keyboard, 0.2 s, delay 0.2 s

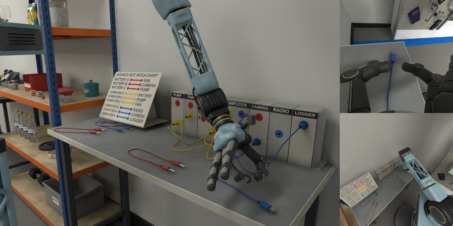R 223 350 656, 32 63 -71, -84 -17 -52, 24, tips 0 -24 158, 30 124 157, 0 23 160, -30 124 157. Base. Camera 412, 0 24 97, 100 1 0

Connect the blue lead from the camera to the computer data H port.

-
